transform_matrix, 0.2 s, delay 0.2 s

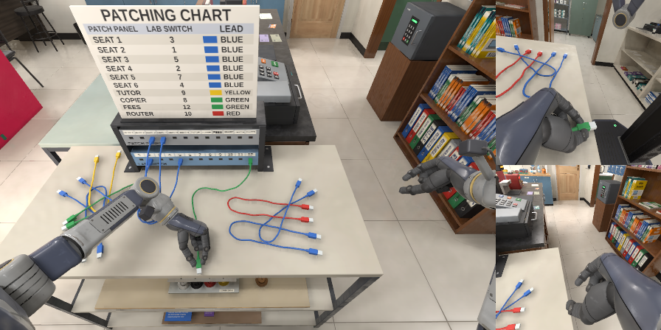R 459 -371 1058, 28 45 -85, 85 -53 0, 15, tips 15 25 124, 15 68 125, 6 43 74, -10 40 66, -22 39 59. L 364 136 840, -69 -15 -71, -21 98 0, 0, tips 17 -36 124, 16 -58 126, 6 -44 70, -10 -40 62, -21 -39 56. Base. Head 0 47. Camera 113 0 1493, 68 0 -73, 0 -100 0
right matrix: 0.451 0.846 0.283 0.459 0.716 -0.533 0.451 -0.371 0.532 0.000 -0.846 1.058; gripper: 0.015; thumb: 0.015 0.025 0.124; index: 0.015 0.068 0.125; middle: 0.006 0.043 0.074; ring: -0.010 0.040 0.066; little: -0.022 0.039 0.059
left matrix: -0.690 -0.215 -0.691 0.364 -0.151 0.977 -0.152 0.136 0.707 0.000 -0.707 0.840; gripper: 0.000; thumb: 0.017 -0.036 0.124; index: 0.016 -0.058 0.126; middle: 0.006 -0.044 0.070; ring: -0.010 -0.040 0.062; little: -0.021 -0.039 0.056
base: 0.000 0.000 0.000
head: -0.001 0.820

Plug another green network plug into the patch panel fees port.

right matrix: 0.451 0.846 0.284 0.458 0.717 -0.533 0.450 -0.371 0.532 0.001 -0.847 1.058; thumb: 0.016 0.025 0.124; index: 0.015 0.067 0.125; little: -0.021 0.039 0.059
left matrix: -0.690 -0.215 -0.691 0.363 -0.152 0.977 -0.151 0.135 0.707 0.001 -0.707 0.850; thumb: 0.017 -0.049 0.120; index: 0.018 -0.044 0.121; middle: 0.006 -0.044 0.066; ring: -0.010 -0.040 0.058; little: -0.021 -0.039 0.053
head: -0.004 0.819
